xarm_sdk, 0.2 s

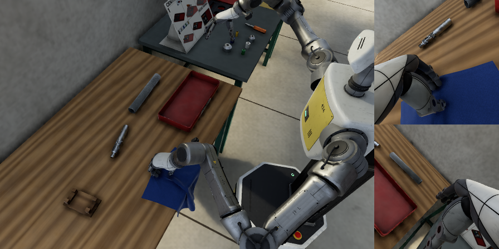R 538 -378 1069, 0 0 -100, 100 0 0, 104, tips 9 -10 133, 25 112 135, 7 113 135, -11 113 131. L 668 249 837, -4 0 -100, -99 13 4, 30, tips 15 -27 134, 25 -73 135, 6 -73 135, -12 -74 132. Base. Camera 534 756 1803, 7 -62 -78, -98 -17 5
right.set_servo_cartesian([538.2, -378.5, 1068.7, -179.9, -0.1, 90.0])
right.set_gripper_position(850)
right.move_thumb(8.8, -9.9, 133.1)
right.move_index(24.9, 112.2, 134.9)
right.move_middle(6.5, 112.7, 135.3)
right.move_ring(-11.4, 113.1, 131.4)
left.set_servo_cartesian([667.9, 248.7, 836.8, 177.8, -0.2, -97.3])
left.set_gripper_position(242)
left.move_thumb(14.8, -27.5, 134.1)
left.move_index(24.8, -73.4, 135.1)
left.move_middle(6.3, -73.1, 135.3)
left.move_ring(-11.6, -73.9, 131.7)
base.move(0.0, 0.0, 0.0)

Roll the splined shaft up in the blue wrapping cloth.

right.set_servo_cartesian([539.0, -378.4, 1068.3, -179.9, -0.1, 90.0])
left.set_servo_cartesian([694.5, 239.1, 831.9, 178.0, 0.1, -97.3])
left.set_gripper_position(284)
left.move_thumb(14.6, -26.8, 134.1)
left.move_index(25.6, -79.7, 136.6)
left.move_middle(6.4, -76.5, 136.7)
left.move_ring(-11.6, -74.1, 131.7)
